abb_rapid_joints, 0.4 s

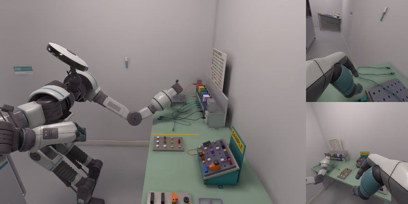R joints 118 117 -68 110 148 -73 -5, 397 -533 407, -6 70 -71, 97 21 13, 13, tips 22 34 153, 23 81 155, 8 54 93. L joints 79 -1 28 76 -81 -114 133, 734 587 109, 15 67 -72, 99 -11 10, 13, tips 21 -35 153, 23 -82 155, 9 -54 93. Torso joints 392. Base. Camera 743 -1072 786, -9 91 -40, 100 8 -4
T_ROB_R: MoveAbsJ [118.5,117.5,-68.5,110.4,148.4,-73.0,-4.6], vmax, fine, tool0;
T_ROB_R: g_MoveTo 13.0;
T_ROB_R: Set_thumb [21.6,34.5,153.3];
T_ROB_R: Set_index [23.3,81.4,154.7];
T_ROB_R: Set_middle [8.5,54.3,92.9];
T_ROB_L: MoveAbsJ [79.4,-1.4,27.7,76.2,-81.1,-113.5,133.3], vmax, fine, tool0;
T_ROB_L: g_MoveTo 12.9;
T_ROB_L: Set_thumb [21.4,-34.6,153.3];
T_ROB_L: Set_index [23.4,-81.6,155.0];
T_ROB_L: Set_middle [8.6,-54.3,93.0];
Set_torso [392.2];
Set_base [0.0,0.0,0.0];

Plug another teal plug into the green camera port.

T_ROB_R: MoveAbsJ [118.5,117.5,-68.5,110.4,148.5,-73.0,-4.6], vmax, fine, tool0;
T_ROB_R: g_MoveTo 13.1;
T_ROB_R: Set_thumb [21.7,34.4,153.3];
T_ROB_R: Set_index [23.2,81.5,154.7];
T_ROB_R: Set_middle [8.4,54.4,92.8];
T_ROB_L: MoveAbsJ [79.1,-1.6,26.9,65.6,-81.8,-111.6,145.0], vmax, fine, tool0;
T_ROB_L: g_MoveTo 13.0;
T_ROB_L: Set_thumb [21.4,-34.7,153.3];
T_ROB_L: Set_index [22.6,-81.8,155.1];
T_ROB_L: Set_middle [8.6,-54.2,93.1];
Set_base [0.0,-0.1,0.0];
